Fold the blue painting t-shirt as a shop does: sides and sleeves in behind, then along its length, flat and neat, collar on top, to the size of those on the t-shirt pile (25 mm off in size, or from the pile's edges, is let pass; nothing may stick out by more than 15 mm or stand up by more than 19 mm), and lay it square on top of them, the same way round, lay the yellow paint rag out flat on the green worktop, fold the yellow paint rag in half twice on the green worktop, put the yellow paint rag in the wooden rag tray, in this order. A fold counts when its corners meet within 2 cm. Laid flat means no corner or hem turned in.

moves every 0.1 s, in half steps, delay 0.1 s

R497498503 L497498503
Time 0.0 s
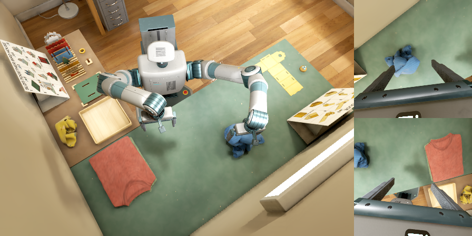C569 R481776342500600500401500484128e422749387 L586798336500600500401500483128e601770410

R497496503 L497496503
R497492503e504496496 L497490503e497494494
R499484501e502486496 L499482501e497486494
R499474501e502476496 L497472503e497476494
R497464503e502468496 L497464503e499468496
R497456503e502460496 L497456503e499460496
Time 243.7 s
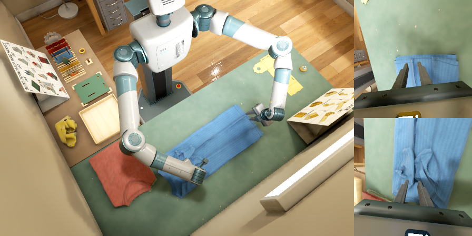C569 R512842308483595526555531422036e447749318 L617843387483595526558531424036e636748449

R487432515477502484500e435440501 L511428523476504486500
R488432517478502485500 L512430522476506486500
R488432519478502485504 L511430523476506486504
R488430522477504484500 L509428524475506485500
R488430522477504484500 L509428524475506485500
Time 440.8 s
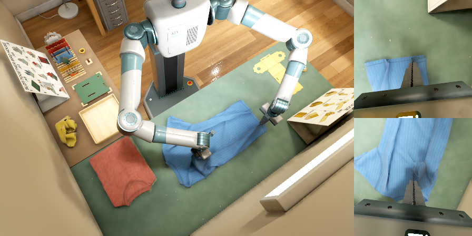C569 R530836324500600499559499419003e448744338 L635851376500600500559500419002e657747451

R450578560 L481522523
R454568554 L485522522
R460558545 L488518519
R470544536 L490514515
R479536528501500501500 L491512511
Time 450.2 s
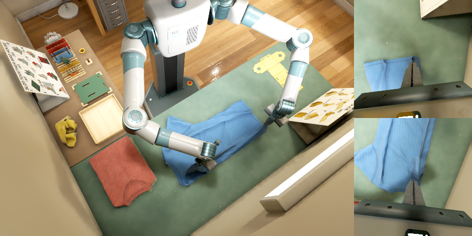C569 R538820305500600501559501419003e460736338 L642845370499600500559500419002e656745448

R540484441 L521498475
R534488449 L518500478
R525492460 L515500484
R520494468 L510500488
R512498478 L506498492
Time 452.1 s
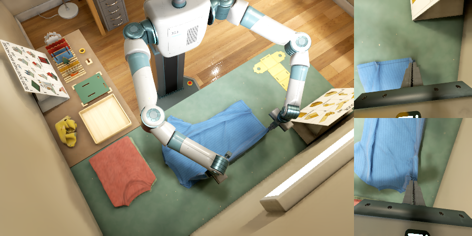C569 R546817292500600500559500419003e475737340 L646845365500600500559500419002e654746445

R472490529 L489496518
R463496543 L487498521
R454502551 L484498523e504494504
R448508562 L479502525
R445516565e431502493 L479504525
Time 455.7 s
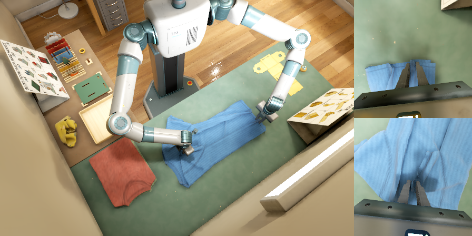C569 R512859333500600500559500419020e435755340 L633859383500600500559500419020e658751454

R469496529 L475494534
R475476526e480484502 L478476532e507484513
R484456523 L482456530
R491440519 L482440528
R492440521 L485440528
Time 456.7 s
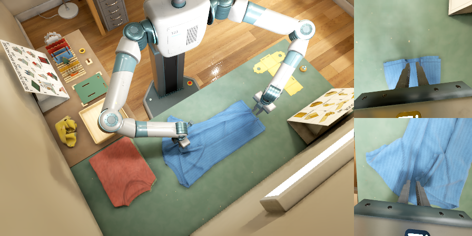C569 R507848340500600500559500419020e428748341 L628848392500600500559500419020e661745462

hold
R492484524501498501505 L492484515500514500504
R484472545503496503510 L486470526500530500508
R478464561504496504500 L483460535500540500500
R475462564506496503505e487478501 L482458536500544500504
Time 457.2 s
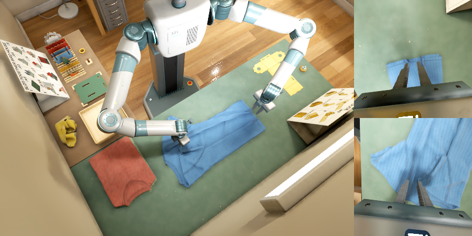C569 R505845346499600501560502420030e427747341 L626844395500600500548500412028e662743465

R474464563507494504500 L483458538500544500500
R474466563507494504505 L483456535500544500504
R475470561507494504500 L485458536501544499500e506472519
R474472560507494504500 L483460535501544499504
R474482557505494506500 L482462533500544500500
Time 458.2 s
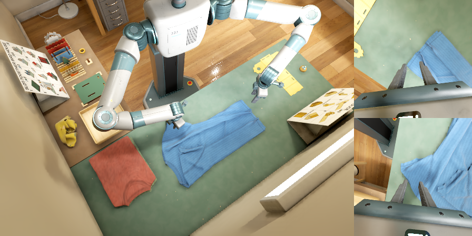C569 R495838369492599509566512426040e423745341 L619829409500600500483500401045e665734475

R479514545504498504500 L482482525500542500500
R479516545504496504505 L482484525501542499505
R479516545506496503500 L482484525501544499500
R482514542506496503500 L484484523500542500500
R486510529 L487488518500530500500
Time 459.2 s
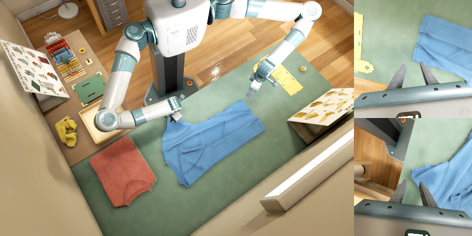C569 R491843380488598513567517428045e424749342 L615825415500600500447500415050e666732478

hold
L496498498500498500500
R499500501 L490500493e498494483
R497502503 L482502481500494500500
R497502503499500499500 L473504471500492500500
R498502504 L462506459500488500500
R500504506497500497500 L452506452500486500503
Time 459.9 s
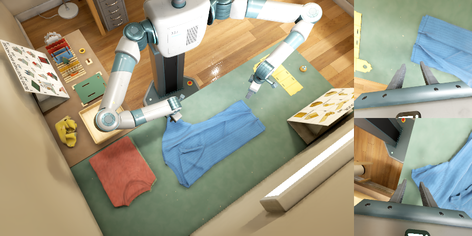C569 R491843381489599513567517428045e424749342 L612826411500600500450500413050e664732471

R500508508 L441506440500482500500
R500510508497500497500 L432508430500478500494e465506395
R500510508497500497500 L421510421500476500500
R500510508496500496500e501506501 L414512413499474501500
R498508510 L410510409499474501500
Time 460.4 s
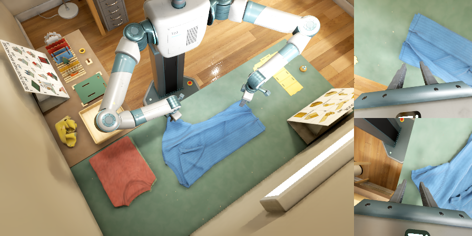C569 R491845382490599511568514428045e424751342 L599828396500600501464501407047e656733448

R498510510494500497500 L410510406499474501500
R500510511494500497500 L411512408497474500500
R501510510 L408512408497474500500
R500508508496500496500 L407518412497474500503e419522401
R500508508 L404520412499474501500
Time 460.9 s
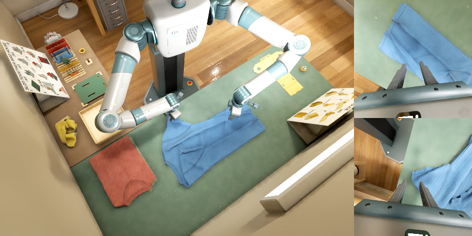C569 R491847384493599508568511427045e425753342 L579831376500600501483501401049e640737424

R500508508496500496500 L403522413499474501496
R503508509496500496500 L400520416499474501500
R501510510 L401522417497474500500
R501510510497500497500 L402524419497474500500
R500510511496500496500 L404524417497474500500
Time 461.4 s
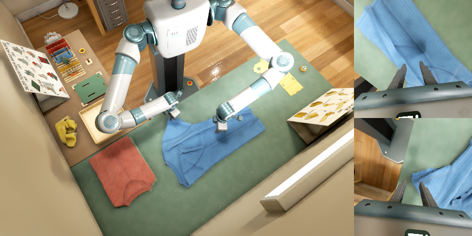C569 R491850385496600505568506427045e424756343 L556836355500600501504501400046e619744406

R500510511 L405526419497476500500
R501510510496500496500 L409526423497476500500
R501508510 L415528429497476500500
R502508511497500497500 L427528439497480500500e397528465
R501506510496500498500 L438530451497486500500
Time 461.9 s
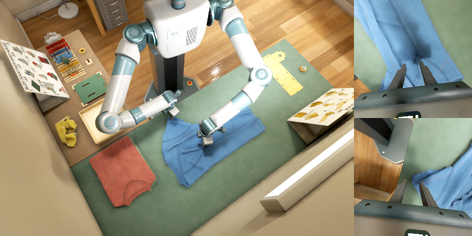C569 R491852386498600503568503427045e424759343 L538842340500600501521501402046e595751395

R503506509 L452530463497490500500
R501506507497500497500 L464532473497492500500
R501504507 L475524479497494500500
L481518485497496500500
R501500504499500499500 L485512490
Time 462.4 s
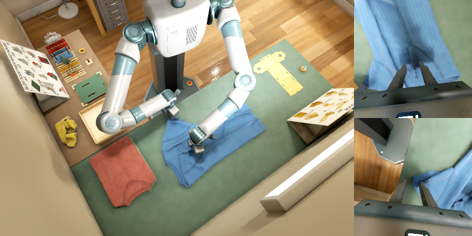C569 R491854388500600501568501427045e424760344 L528848333500600501528500404046e583755393

L490508495500498500500
L494504500500498500500
hold
hold
hold
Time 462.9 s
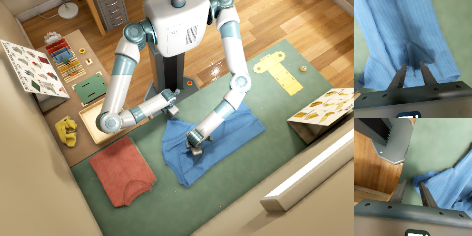C569 R491854388500600500568500427045e424761344 L526850331500600500529500404046e580757392

hold
L503498503
R504498504 L506498503
hold
L504496504
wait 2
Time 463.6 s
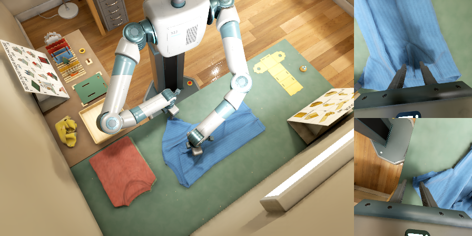C569 R491854388500600500568500427045e424761344 L527850332500600500529500404046e581756392

hold
R501510504 L499514501
R503522506 L496530501
R503532506 L493542501
R503532506 L494542500
R501526504 L496534501
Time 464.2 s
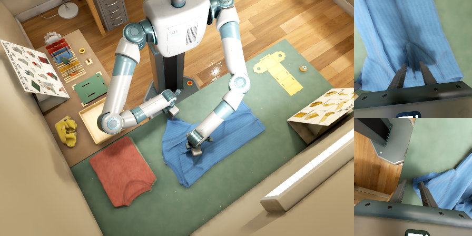C569 R492858388500600501568500427045e425764345 L526856331500600500530500404046e578761393

R501520504 L499526501
R500516503 L501520501
R501514501 L501518501
R501510501
R501504501500500500494 L500504503500500500505
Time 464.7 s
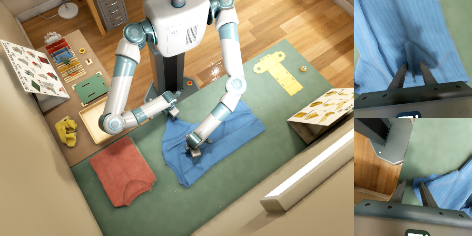C569 R492862389500600500568500427045e425767345 L526861331500600500529500404046e576764393

R501500501 L500500506
R503502497500500500489 L500498508500500500507
R504502496 L501498510
R504502496499500501494 L501498510499500501505
R504500496 L498498510
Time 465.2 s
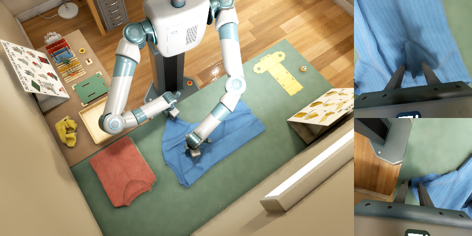C569 R492862388501600500568500427026e425766345 L525861332500600500529500404062e577764394

R506500497500500500493 L498498510500500500505
R507500496500500500500 L498498510
R507500496500500500494 L497498511500500500506
R506500495 L497498511
R506500495500500500496 L500498511500500500505
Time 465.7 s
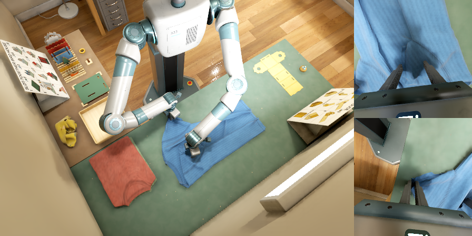C569 R493862387500600500568500427013e426766345 L525861333500600500529500404073e578764394

R507500496 L500498511
R507500496500500500495 L498498510
R507500496
R507502496 L500496506
L501480504
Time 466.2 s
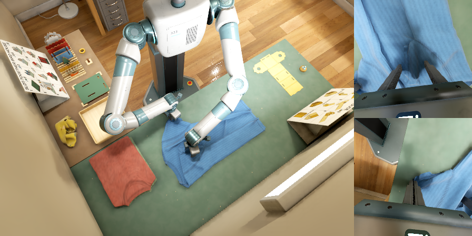C569 R494862386500600500568500427003e427766345 L524861335500600500529500404078e578764394

L503458503
L511438506
L519428512
L525424515
L525430518
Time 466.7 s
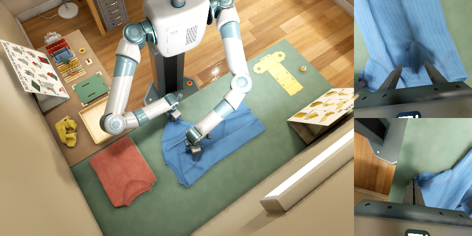C569 R495862385500600500568500427003e427766345 L526851336500600500529500404078e585756393

L516450515
L508474509
hold
hold
hold
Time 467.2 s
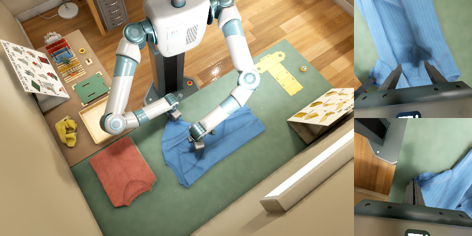C569 R495862385500600500568500427003e427766345 L529844338500600500529500404078e589752393

R501498501 L505494506
R503496500 L512490510500502500503
R503490497501500501500 L523484519500504500500
R504482496503500503500 L534478528500508500494
R503474494504500504500 L548468537500510500500
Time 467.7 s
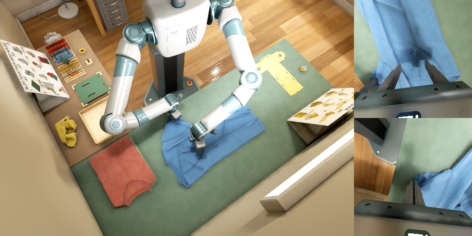C569 R495861384500600501568501427003e427764344 L532842340500600500527500404075e593750395

R503466494504500504500 L559460546500512500500
R503460492505500506500 L574452556500516500500
R503454492507500507500 L585446565500518500495
R506448489507500507500e515454486 L596444574501520501500
R506444486507500507500 L602444577501520501500
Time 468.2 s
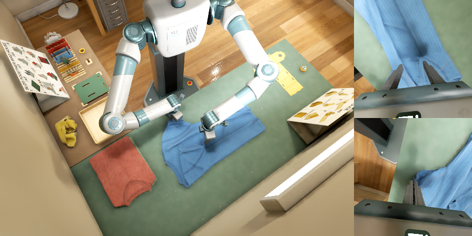C569 R496853382496600505568507427003e428757342 L548832351500600499516499401070e613742402

R508442482505502506500 L602454580503524500500e604458567
R509440478505502506500 L598464581501528499496
R511438473504504504500 L595478584501530499500
R511436471 L593486585501532499497
R511436468503504503500 L592492587503532500500
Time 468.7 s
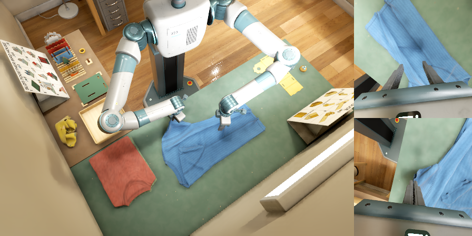C569 R498840377493599509567511426003e428747340 L569825368500600499496499400063e634735418

R512436466 L589494589503532500500
R514436465501504501500 L587494588503532500500e573488590
R513436464500504503500 L586494584501532499495
R514438462500506503500 L581494581501532499500
R517444460499506501500 L578498581501530499497
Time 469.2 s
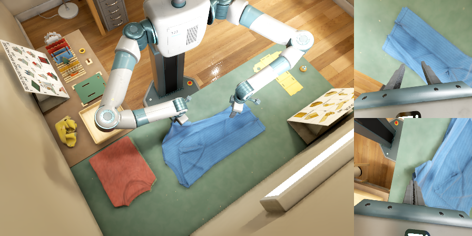C569 R501827369492599510564513425003e427737340 L588824386500600499472499404058e651732439

R519448455499506499500 L571502579501530499500
R520452451496506496500 L567504575500530500500
R519458453494506497500 L557504570500530500500
R518462458494506497500 L549504561501528499496e530496573
R515466464494506497500e506476500 L541504552501524499500
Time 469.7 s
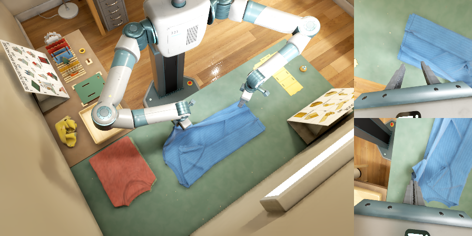C569 R505817359494599508561510421003e427732340 L602825401500600499451499413051e661733458

R512472469 L534504545501520499500
R512476475497504497500 L527500538501514499500
R508484482 L522502532500512500500
R506488486496502498500 L516500523501508501500
R503490492 L511500515500506500500
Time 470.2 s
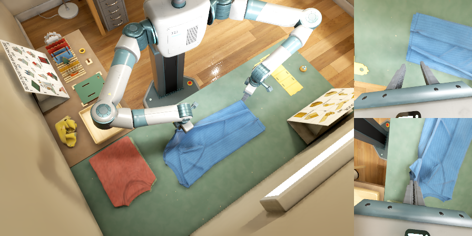C569 R508812353496600506559508420003e427728340 L608825409500600499441499419051e664732468

R502494496499502499500 L505500509
hold
hold
R499498501500500500500 L499498501
R499498501
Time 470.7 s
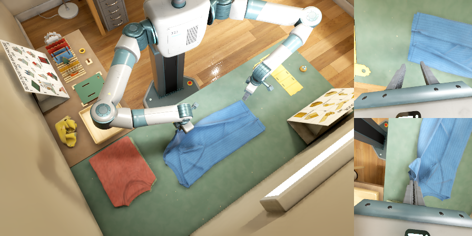C569 R508812352496600506559507419003e427728340 L609826410500600500440500420051e664732470

hold
hold
hold
R496498501 L496498498
hold
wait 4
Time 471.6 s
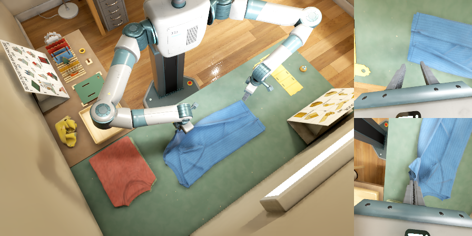C569 R508812352496600506559507419003e427728340 L609826409500600500440500420051e664732469

hold
R500500497
R504500493
R509500486497500497500
R515500478494500497500
R522500468493500496500
R530502459493500496500
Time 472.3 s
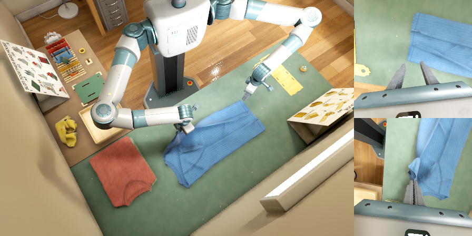C569 R510812349497600504559505419003e429729340 L609826409500600500440500420051e664732469

R536506447493500496500
R540514441493500496500e534508493
R543522435
R546530432
R551538431
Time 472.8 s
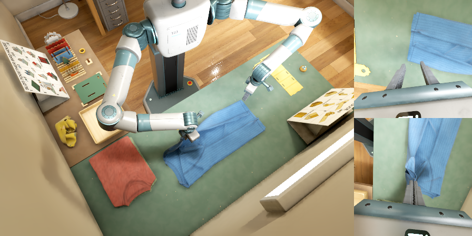C569 R519816336499600501559501419003e436731338 L609826409500600500440500420051e664732469

R552544430
R549552432
R546560435e565540497
R543568441
R542572445 L497498503
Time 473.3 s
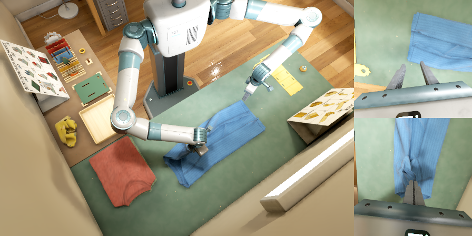C569 R530827321499600501559501419003e449739337 L609825409500600499440500420051e664731469

R537576452
R531576457
R525574466e552548506
R521568472
R513558479
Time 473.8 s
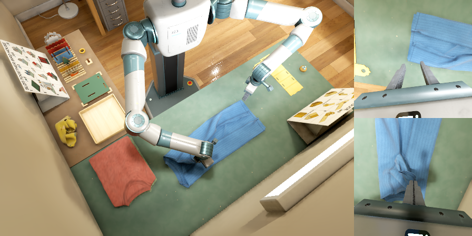C569 R536843312499600501559501419003e460749338 L609826409500600499440500420051e664732469

R509546483
R505538487
R506530492
R503520494
R501512499
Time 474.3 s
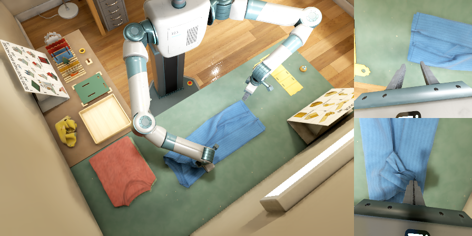C569 R539852309500600500559500419003e465755340 L609826410500600499440500420051e664732469

R499506499
hold
hold
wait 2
R497492503
R496486504
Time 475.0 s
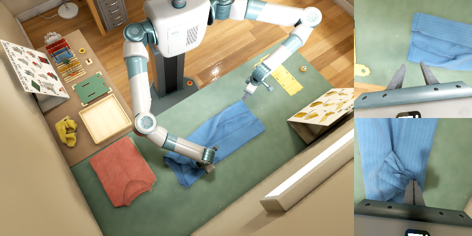C569 R539853308500600500559500419003e465755340 L609826410500600500440500420051e664732469

R493474507
R491464511
R485450514e483468494
R484436518
R476420525
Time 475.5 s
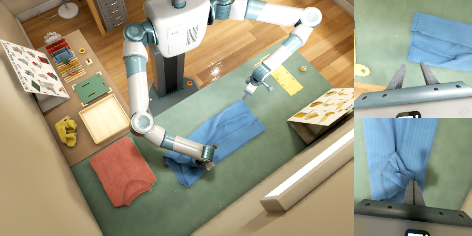C569 R537845310500600499559499419003e461750338 L609825409500600500440500420051e664732469

R468410536
R457400548
R448398559e435436495 Le499504496
R442404570
R438412577
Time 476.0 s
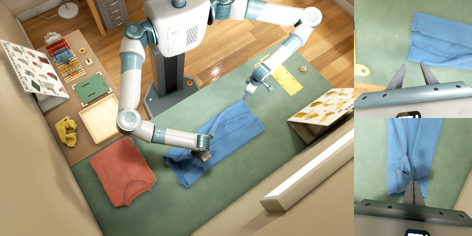C569 R529825320501600499559499419003e447737337 L609826410500600500440500420051e664732469

R435426583
R432438588504500502500
R429456591507500504500e440472509
R426472591508500506500
R429490585510500507500
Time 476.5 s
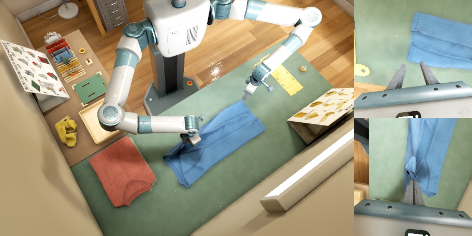C569 R513813341499600501559502419003e432729339 L609825410500600500440500420051e664732469

R434504578510500507500
R441516569508502506500
R447524560507502504500
R456526552506500503500e476510506
R463524545506500503500
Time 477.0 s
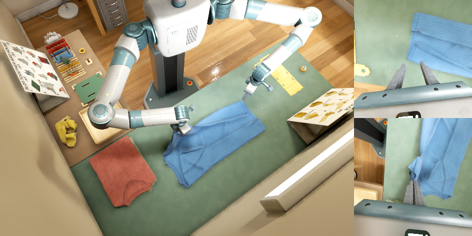C569 R503816353496600506558507419003e423731341 L609826409500600500440500420051e664732469

R470520539
R476514530504500502500
R484510521
R490506515501500501500
R494502508
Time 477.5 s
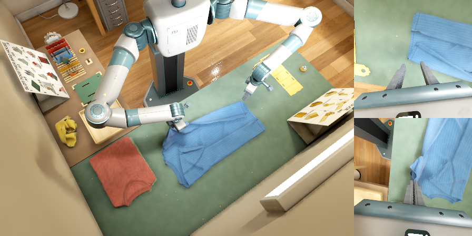C569 R498820359494599508559510420003e420733342 L609826409500600500440500420051e664732469

hold
hold
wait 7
L500500500500498500503
L500502497500494500497
L500506492500488500500
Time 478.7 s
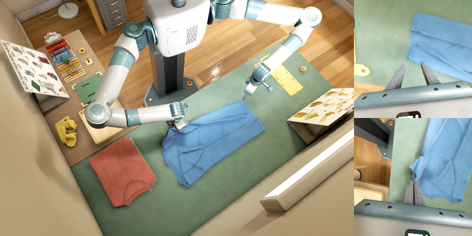C569 R498820359494599508559510420003e420733342 L609826409500600500441500419048e664732469

L502510487500482500500
L505516482500474500500
L506522478500466500496
L505528473500460500500
L505530470500456500500
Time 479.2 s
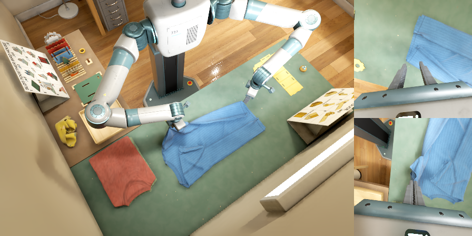C569 R498820359494599508559510420003e420733342 L610830405500600500458500409044e663735466

L505532468500454500500
L507532466500454500496
L507532466499454499500
L504534469499456499500
L504534472499462499500
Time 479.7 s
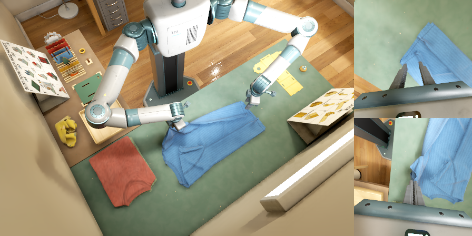C569 R498820359494599508559510420003e420733342 L611837398500600501492501400040e661740460

L505534476497468500497e490518474
L505534479497472500500
L506534483500474500500
L506532483500474500500
L505534485500474500500
